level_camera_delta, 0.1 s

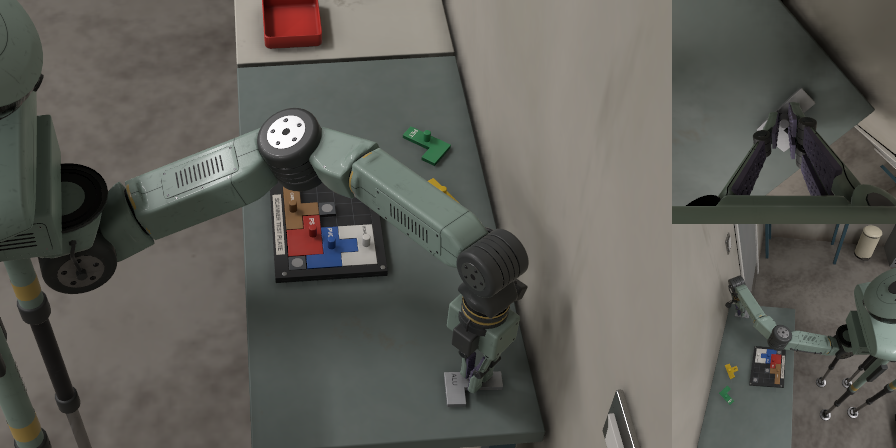R 200 1335 894, 0 100 0, 72 0 -69, 11. Base. Camera 2262, 0 75 66, 100 0 0

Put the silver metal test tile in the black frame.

R500486501500500500496 B500500500
